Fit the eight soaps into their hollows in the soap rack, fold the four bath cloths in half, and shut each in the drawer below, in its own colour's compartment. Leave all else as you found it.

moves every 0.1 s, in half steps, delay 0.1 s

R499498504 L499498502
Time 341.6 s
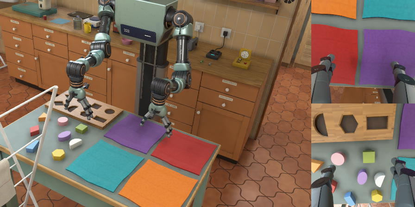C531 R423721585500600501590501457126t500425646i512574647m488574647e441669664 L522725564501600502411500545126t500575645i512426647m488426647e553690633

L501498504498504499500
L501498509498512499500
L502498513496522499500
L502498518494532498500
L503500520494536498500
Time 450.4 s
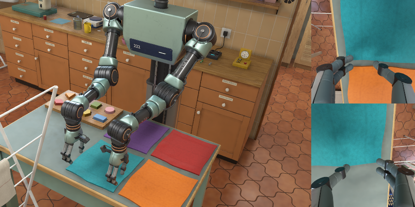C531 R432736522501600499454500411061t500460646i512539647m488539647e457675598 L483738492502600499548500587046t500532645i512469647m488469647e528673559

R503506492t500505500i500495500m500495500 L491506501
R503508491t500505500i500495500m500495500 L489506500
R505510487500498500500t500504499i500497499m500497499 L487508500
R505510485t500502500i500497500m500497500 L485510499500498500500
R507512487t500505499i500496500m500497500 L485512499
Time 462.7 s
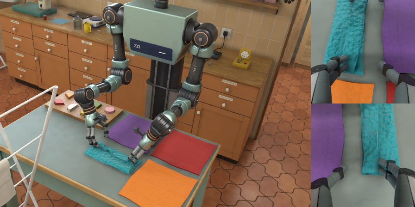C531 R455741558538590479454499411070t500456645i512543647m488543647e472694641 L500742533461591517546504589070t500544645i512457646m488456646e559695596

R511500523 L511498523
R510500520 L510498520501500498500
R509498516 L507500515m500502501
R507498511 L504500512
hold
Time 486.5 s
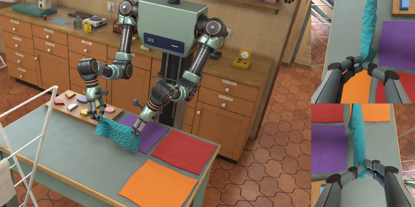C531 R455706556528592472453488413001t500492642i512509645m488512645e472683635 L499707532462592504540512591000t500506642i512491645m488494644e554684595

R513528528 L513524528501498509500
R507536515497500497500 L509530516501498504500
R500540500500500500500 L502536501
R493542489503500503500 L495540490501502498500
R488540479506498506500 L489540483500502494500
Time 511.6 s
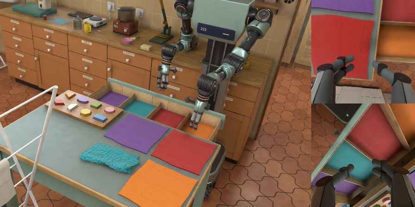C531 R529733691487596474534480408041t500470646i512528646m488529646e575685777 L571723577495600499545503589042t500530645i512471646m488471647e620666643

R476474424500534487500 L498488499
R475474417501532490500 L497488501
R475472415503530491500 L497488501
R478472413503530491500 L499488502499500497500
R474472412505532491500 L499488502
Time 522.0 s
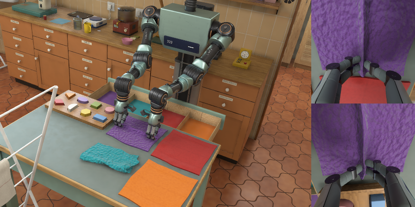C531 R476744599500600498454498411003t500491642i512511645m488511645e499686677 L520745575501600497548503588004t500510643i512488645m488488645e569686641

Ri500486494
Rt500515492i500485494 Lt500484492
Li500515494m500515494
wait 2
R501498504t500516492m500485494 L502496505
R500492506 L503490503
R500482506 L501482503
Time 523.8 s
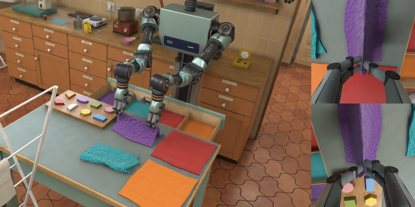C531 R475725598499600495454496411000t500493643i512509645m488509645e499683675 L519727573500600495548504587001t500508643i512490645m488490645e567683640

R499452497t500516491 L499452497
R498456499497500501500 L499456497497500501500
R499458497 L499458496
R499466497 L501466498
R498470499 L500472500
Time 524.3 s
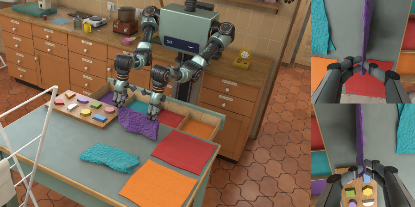C531 R475712596498600494454494411000t500493643i512509645m488508645e499679673 L518714571499600494548506587001t500508643i512490645m488490645e565679638

R497478501 L500478500
R497484501 L500484500
L502490501
hold
hold
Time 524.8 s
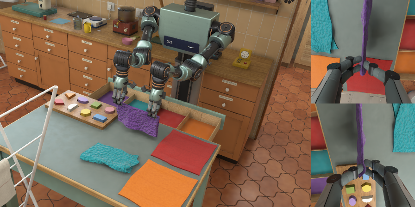C531 R474708596498600494454494411000t500493643i512509645m488508645e498676672 L518710571499600494548506587001t500508643i512490645m488490645e565676637

hold
hold
hold
hold
hold
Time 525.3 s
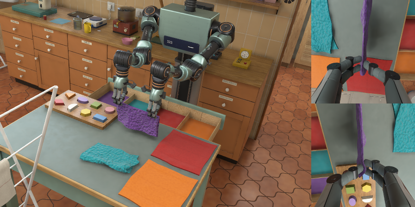C531 R474708596498600494454494411000t500493643i512509645m488508645e498676672 L518710571499600494548506587001t500508643i512490645m488490645e565676637

hold
hold
hold
hold
hold
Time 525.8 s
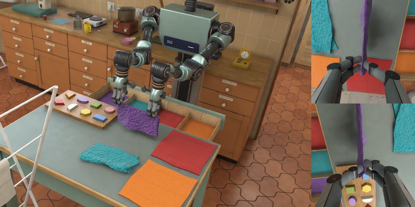C531 R474708596498600494454494411000t500493643i512509645m488508645e498676672 L518710571499600494548506587001t500508643i512490645m488490645e565676637

hold
hold
hold
hold
B499492508
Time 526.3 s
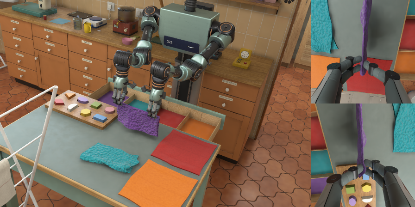C531 R474708596498600494454494411000t500493643i512509645m488508645e498676672 L518710571499600494548506587001t500508643i512490645m488490645e565676637

B498477522
L498496506498500499500 B497462535
R490498509498500499500 B496451545
B495450547
R499498504 B496453544
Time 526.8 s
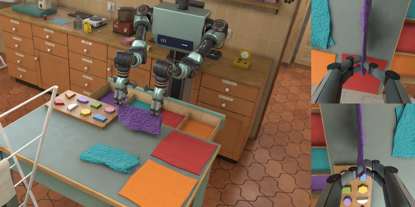C531 R475708595499600494465494407000t500493643i512509645m488508645e491677673 L521709575500600493538507592001t500508643i512490645m488490645e561676645

B497467532
B498482518
hold
hold
hold
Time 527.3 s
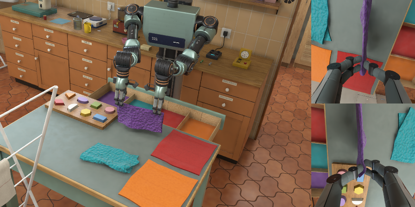C531 R476708594499600494473494404000t500493643i512509645m488508645e484676673 L524710578500600493530506595001t500508643i512490645m488490645e557676652

hold
hold
hold
hold
hold
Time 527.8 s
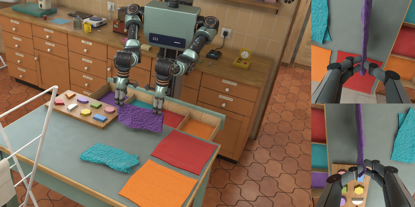C531 R476708594499600493472494404000t500493643i512509645m488508645e485677673 L524710578500600493530506595001t500508643i512490645m488490645e557676652

hold
hold
hold
hold
L501498503
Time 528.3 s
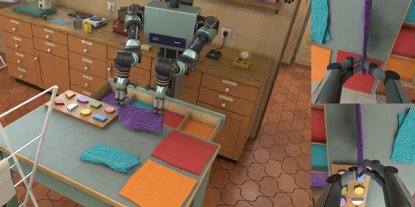C531 R476708594499600493473494404000t500493643i512509645m488508645e485677673 L524710578500600493530506595001t500508643i512490645m488490645e557676652

hold
hold
hold
hold
hold
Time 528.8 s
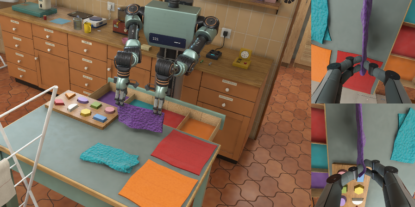C531 R476708594499600493473494404000t500493643i512509645m488508645e485677673 L524710578500600493530506595001t500508643i512490645m488490645e557676652

hold
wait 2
B499496503
B495486512
B491474522
B488462532
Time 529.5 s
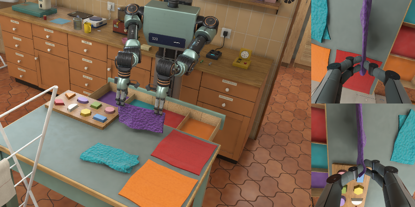C531 R477708594499600494475494403000t500493643i512509645m488508645e484677674 L525710579500600493528506596001t500508643i512490645m488490645e556676654

B486453539
B483445545
B482441549
B483441550
B483442548
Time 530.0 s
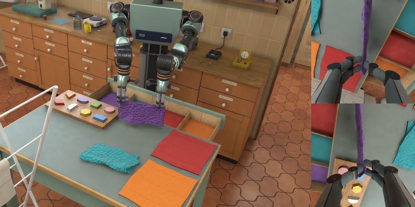C531 R476708601501600493491493401000t500493643i512509646m488508645e471677680 L526709595502600493512507599001t500508643i512490645m488490645e546676671

B484446545
B486453541
B489463532
B492474522
Li500514494 B495485513
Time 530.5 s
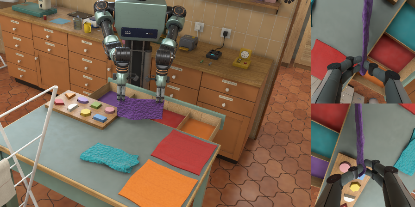C531 R474708606502600493505493400000t500493643i512509646m488508645e458676683 L525709606503600493498507600001t500508643i512490645m488490645e533676687

hold
hold
hold
hold
hold
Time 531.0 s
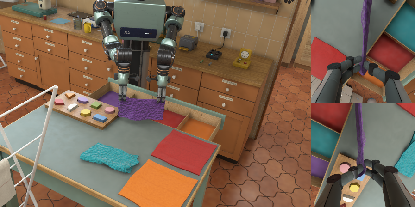C531 R476708606501600494507494400000t500493643i512509646m488508645e456677684 L526710608503600494496506600001t500508643i512490645m488490645e531676689

hold
hold
R501498503
hold
hold
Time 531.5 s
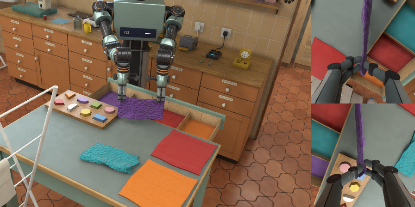C531 R475708607502600494507494400000t500493643i512509646m488508645e456677684 L526710608503600494496506600001t500508643i512490645m488490645e531676689

hold
B500500501
B497495506
B491486515
B485476525
B479468533
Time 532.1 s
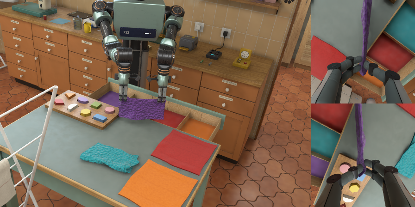C531 R477709607501600494509494401000t500493643i512509646m488508645e456677684 L527710610503600494494506600001t500508643i512490645m488490645e530676691

B475461541
B471454548
B469449553
B467445557
B467445558
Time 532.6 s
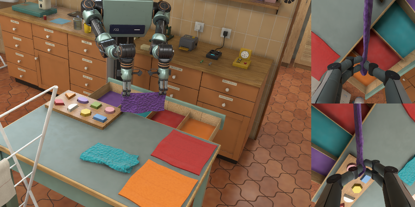C531 R479708620503600494526494404000t500493643i512509646m488508645e446677692 L529710631504600494477506597001t500508643i512490645m488490645e518676711

B466444559
B468446556
B470449553
B472454549
B474459544
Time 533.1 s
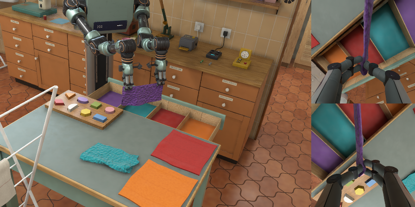C531 R479708636504600495546493411000t500493643i512509646m488508645e432676699 L525709657505600495457507590001t500508643i512491645m488490645e499676733

B479467536
B485475526
B490484517
B495493508
B497496505
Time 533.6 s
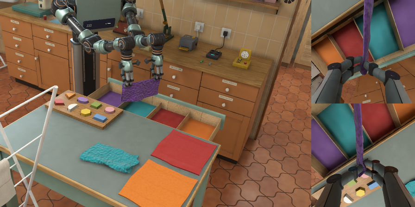C531 R478708644505600495556493418000t500493643i512509646m488507645e424676701 L521709671506600496446507584001t500508643i512491645m488490645e486676743

B493490510
B486480519
B480471527
B475464534
B472457539
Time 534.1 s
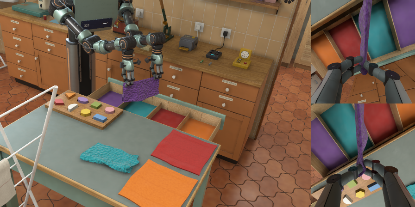C531 R478708649504600496561494421000t500493643i512509646m488507645e419677703 L520710678505600496441506581001t500508643i512491645m488490645e478677748

B469452544
B466447550
B465446552
B464444553
B465445552
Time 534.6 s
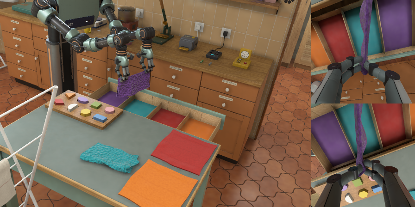C531 R470708661505600496574494433000t500493643i512509646m488507645e402677704 L505710697506600497428506569000t500508643i512491645m488490645e453676759

B466446551
B466447550
B468452545
B472459539
B477465533
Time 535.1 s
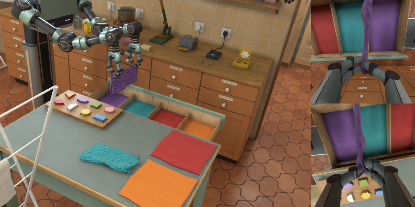C531 R458708672506600498585494448000t500493642i512509646m488507645e385676702 L486710714507600499417506555000t500508643i512491645m488491645e424676765

B481471528
B487481519
B492489511
hold
hold
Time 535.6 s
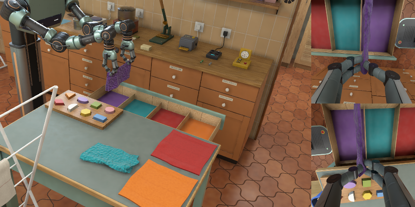C531 R452708677506600498589493456000t500493642i512509646m488507645e376676700 L477710721507600499412507547000t500508643i512491645m488491645e410676767

hold
hold
hold
hold
hold
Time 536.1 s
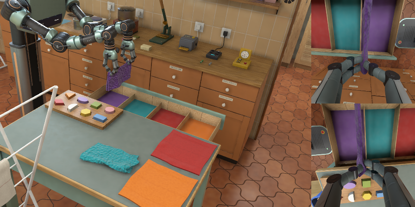C531 R453708677506600498589494456000t500493642i512509646m488507645e376677700 L477710721507600499412507547000t500508643i512491645m488491645e410676767

hold
hold
hold
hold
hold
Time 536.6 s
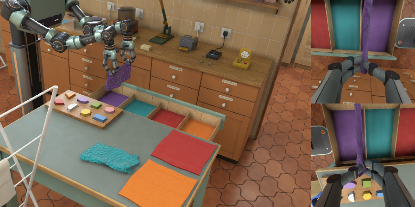C531 R453708677506600498589494456000t500493642i512509646m488507645e376677700 L477710721507600499412506547000t500508643i512491645m488491645e410676767

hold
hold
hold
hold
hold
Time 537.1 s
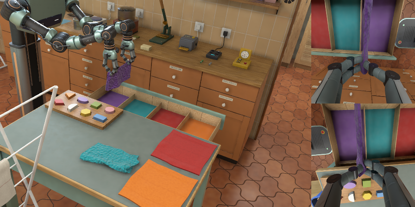C531 R453708677506600498589494456000t500493642i512509646m488507645e376677700 L477710721507600499412506547000t500508643i512491645m488491645e410676767

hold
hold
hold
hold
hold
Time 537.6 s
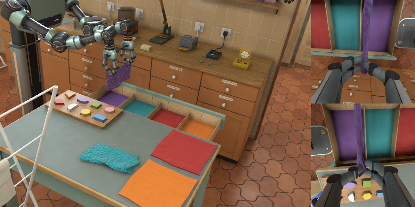C531 R453708677506600498589494456000t500493642i512509646m488507645e376677700 L477710721507600499412506547000t500508643i512491645m488491645e410676767

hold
R493504502 L494504504
R488510504 L490510505
R483516505 L483516507500498500500
R479522505500498500500 L478522507498498499500
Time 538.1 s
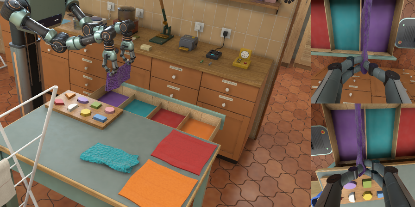C531 R452709677506600498589494456000t500493642i512509646m488507645e376678700 L476711722507600499412507547000t500508643i512491645m488491645e409678767

R475528506501498498500 L475530510493498502500
R471532509 L473536511490498505500
R471536511505500498500 L469536514487500508500
R471534511510500497500 L469530514485500507500
R467530509513500494500 L467526514484500509500
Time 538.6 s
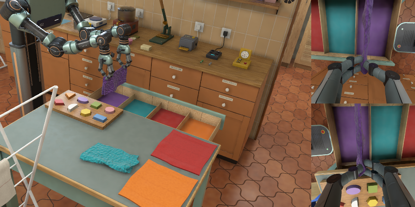C531 R446717679508600499590493456000t500493642i512509646m488507645e370687704 L470719723505600493411507545000t500508643i512491645m488491645e403688770

R465522509516500491500 L466520511484500509500
R463516508521500488500 L464514512482500508500t500484492
R461510507523500489500 L463508514482500508500
R459506509523498489500 L463506514484500509500
R458506510523498489500 L460508516484500509500i500514494m500515494
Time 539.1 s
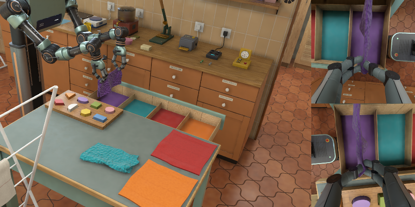C531 R437724682515598514589493455000t500493643i512509646m488507645e359698703 L461725727497597477410507544000t500508643i512491645m488491645e397698778

R455508512523500489500 L458510517484500509500t500483491
R453510513523500489500t500517491 L456510516484500509500
R453510513518500492500 L454510515485500507500
R455508512513500494500 L456510516487500508500m500515493
R457510512508500496500 L458512517489500507500
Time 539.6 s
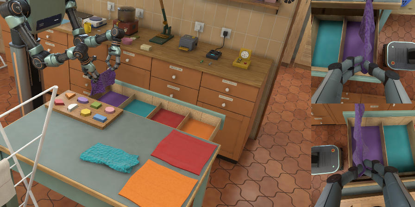C531 R425727685526590535588493454000t500493643i512509646m488507645e345708698 L449728730489592462410507543000t500508643i512491645m488491645e389707786

R461514514 L461518514490500505500
R475524510494500504500 L476528508494502504500
R491534507486498510500 L490538505499502504500
R498542506485498512500 L497542503
R499542504488498510500 L499542504501500503500
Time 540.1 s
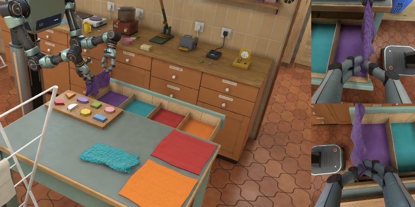C531 R417733688524591533589493454000t500493643i512509646m488507645e338712703 L441735733485588456410506543000t500508643i512491645m488491645e382712792

R500542500490498509500 L502542501503502503500
R503544497493498508500 L503544497506504502500
R505542498497498508500 L506542496506504502500
R508542496497500508500 L508542494506502502500
R513540492493500508500 L513540494508502501500
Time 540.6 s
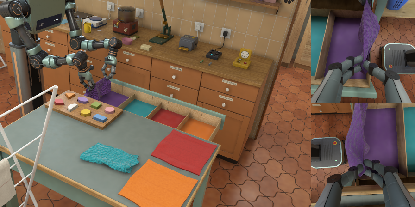C531 R418746688515595527590498457000t500493643i512509646m488507645e340711707 L441747732481589459411502545000t500508643i512491645m488491645e382712792

R520538492493498508500 L516536491511502500500i500514493
R523536489491498507500 L521532488511502498500
R524536487491500507500 L523532489512500496500
R526534488490500505500i500484493 L526532488510500495500
R527532489490500503500 L529530485509500493500
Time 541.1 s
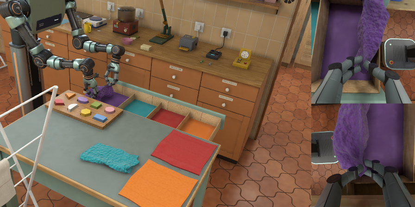C531 R423757685507598520590503457000t500493643i512509646m488507645e347708705 L447758730481593469412497547000t500508643i512491645m488491645e388708788

R527528489489500500500 L529528485508498490500
R528526487485500499500 L529528485508498488500
R531526486481500500500 L529526483511498487500
R531526486480502501500 L529524483512498485500
R531524486484502498500 L529524483511498483500
